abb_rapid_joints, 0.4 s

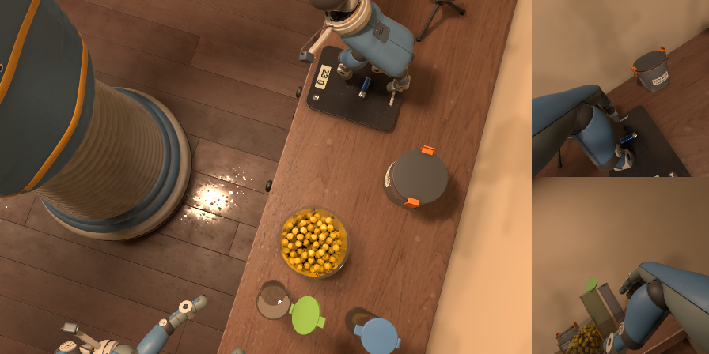R joints 87 57 26 106 -71 77 39, 638 -332 122, 60 78 -20, 77 -49 41, 116, tips 27 3 198, 37 145 199, 7 146 200, -22 147 194. L joints 115 27 23 93 -130 -22 102, 794 311 65, 1 -1 -100, -100 0 -1, 54, tips 27 -20 199, 26 -130 200, 11 -70 119, -18 -65 106. Torso joints 319. Camera 700 -148 1159, -6 15 -99, 95 31 -1
T_ROB_R: MoveAbsJ [87.3,56.9,26.1,106.5,-71.4,77.2,39.4], vmax, fine, tool0;
T_ROB_R: g_MoveTo 116.3;
T_ROB_R: Set_thumb [26.6,3.4,198.2];
T_ROB_R: Set_index [37.3,145.5,199.3];
T_ROB_R: Set_middle [7.1,145.6,199.7];
T_ROB_R: Set_ring [-21.7,146.5,193.9];
T_ROB_L: MoveAbsJ [115.1,26.5,22.9,92.7,-130.1,-21.9,102.0], vmax, fine, tool0;
T_ROB_L: g_MoveTo 54.1;
T_ROB_L: Set_thumb [26.5,-20.1,198.5];
T_ROB_L: Set_index [26.3,-130.5,199.9];
T_ROB_L: Set_middle [11.0,-69.7,119.4];
T_ROB_L: Set_ring [-18.4,-64.8,106.1];
Set_torso [319.1];

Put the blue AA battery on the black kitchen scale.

T_ROB_R: Set_thumb [26.7,3.5,198.3];
T_ROB_R: Set_index [37.3,145.7,199.3];
T_ROB_R: Set_middle [7.2,145.5,199.6];
T_ROB_R: Set_ring [-21.7,146.8,193.9];
T_ROB_L: MoveAbsJ [123.0,25.4,19.1,97.2,-123.0,-20.4,98.3], vmax, fine, tool0;
T_ROB_L: g_MoveTo 67.9;
T_ROB_L: Set_thumb [26.0,-10.6,197.7];
T_ROB_L: Set_index [26.0,-139.1,199.1];
T_ROB_L: Set_middle [11.0,-69.6,119.0];
T_ROB_L: Set_ring [-18.4,-64.9,105.6];
